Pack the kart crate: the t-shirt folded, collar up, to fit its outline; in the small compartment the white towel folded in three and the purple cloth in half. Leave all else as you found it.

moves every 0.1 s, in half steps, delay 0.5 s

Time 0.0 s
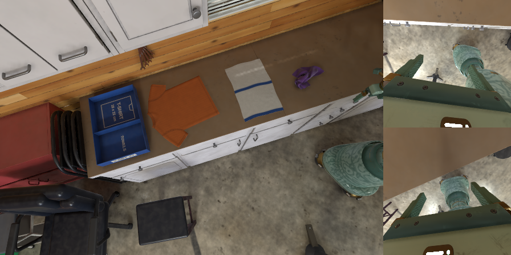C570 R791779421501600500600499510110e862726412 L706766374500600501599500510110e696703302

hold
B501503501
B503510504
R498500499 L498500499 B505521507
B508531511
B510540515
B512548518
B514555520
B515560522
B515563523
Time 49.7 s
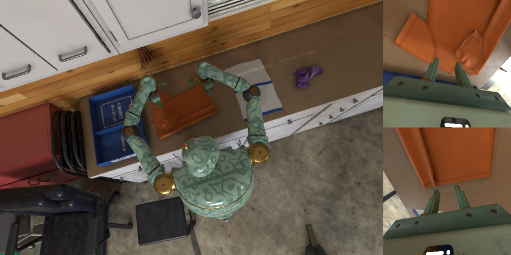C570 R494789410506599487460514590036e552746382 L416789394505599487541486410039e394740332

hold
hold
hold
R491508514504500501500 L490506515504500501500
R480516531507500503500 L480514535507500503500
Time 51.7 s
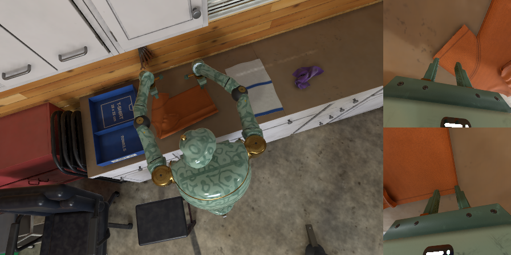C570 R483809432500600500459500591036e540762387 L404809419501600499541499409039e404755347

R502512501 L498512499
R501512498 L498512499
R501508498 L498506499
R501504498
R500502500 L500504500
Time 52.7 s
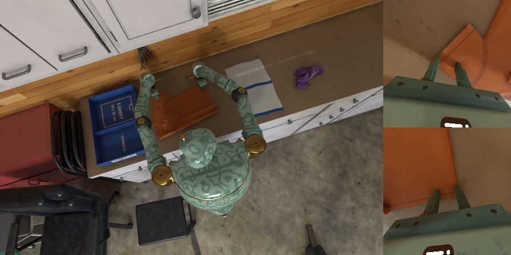C570 R483813432500600500459500591036e540763387 L403813419501600500541500409039e404756347

R501502496500500500497 L502504494500500500490
hold
R501502496500500500497 L500504496500500500490
L500504496500500500497
R501502496500500500497 L500504494498500499494
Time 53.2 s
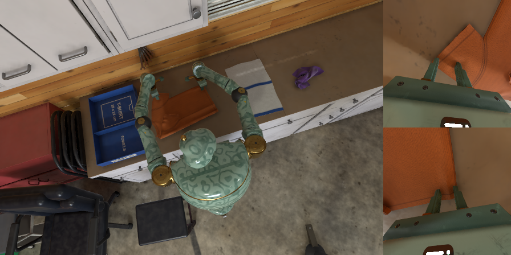C570 R483813432500600500459500591029e540764387 L403813419500600500541500409039e403756346

R501502496
R501502496500500500497 L501504496500500500497
R501502496 L502504494
R501502496500500500497 L502504494500500500497
R501502496 L502504494
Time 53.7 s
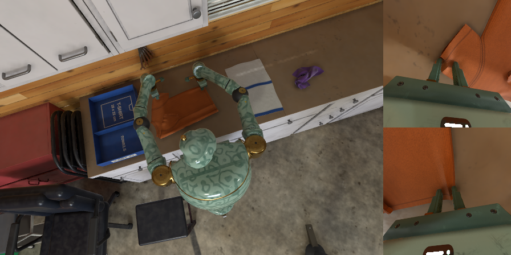C570 R484813431500600500459500591020e541764388 L404813418500600501541501409022e401756346

R501502496500500500497 L501504496498500499496
R501502496 L502504494
R501502496500500500494 L502504494500500500494
R503502493500500500494 L503504493500500500494
R503502493 L503504493
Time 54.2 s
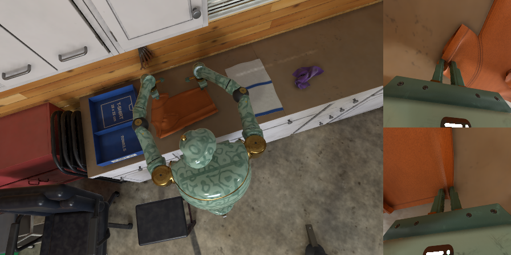C570 R484813430500600500459500591014e542764388 L404813417500600501541501409016e400756345

R502502494
R501502496
R501502498500500500490
hold
hold
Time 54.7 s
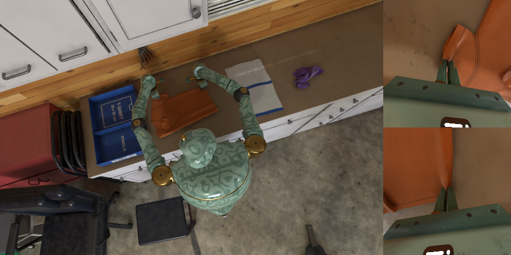C570 R485813429500600500459500591004e544764388 L405813416500600501541500409005e398756344

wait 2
R501496498 L501492496
R501492498502500501500 L503480493e492480493
R501488498504500501500 L504468491502500501500
R501484496506500502500 L505464487
R501484496505500504500 L506464483502500501500
R501486498505500504500 L507464481504500501500
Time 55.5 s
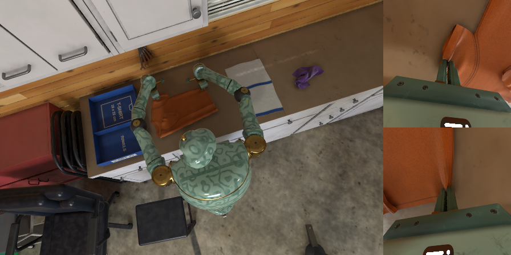C570 R485813429500600500459500591004e544764388 L405813416500600500541500409005e398756344

R501486496506500502500 L511464476504500501500
R502484494507500503500 L513464473504500501500
R503484493507500503500 L514466469506500502500
R503486493507500505500 L516466463505500504500
R506486489509500504500 L520468452507500503500
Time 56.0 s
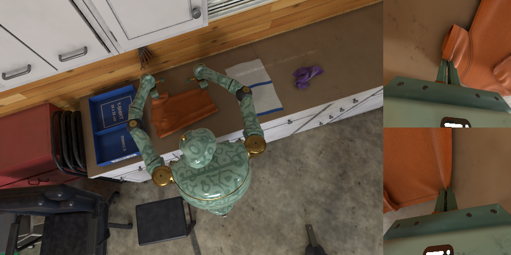C570 R485810429498600504459496591003e547763388 L406805413499600502541502409005e393749340

R507486488511500504500 L526468443507500503500
R508486484511500504500 L528468438509500504500
R507488481511500506500 L529474434509500504500
R509492482512500507500 L529484434509500504500
R509496482512500507500 L529494436507500503500
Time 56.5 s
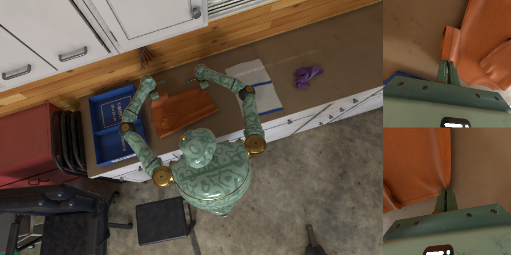C570 R485807427495599510460489591003e552762388 L410796405496600507541508409005e384743333

R509500482511500504500 L528504438507500503500
R509504482511500504500 L528512438507500503500
R507504481513500505500 L527516440507500503500
R506504483512500507500 L528518444507500503500
R508504486512500507500 L523520451505502504500
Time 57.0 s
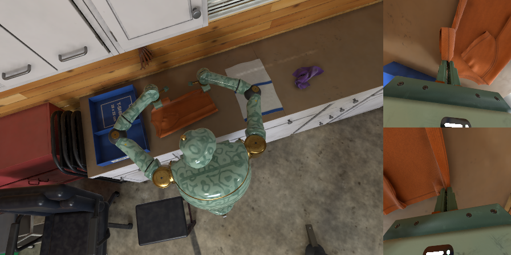C570 R487804423491597521460477589003e561762388 L417790389493598517541518410005e376738322

R507506488511500506500 L520522458505502504500
R506506489511500504500 L516522463506500502500
R504504489511500504500 L515522467506500502500
R504504491509500504500 L513524471506500502500
R503506493509500504500 L512526475506500502500
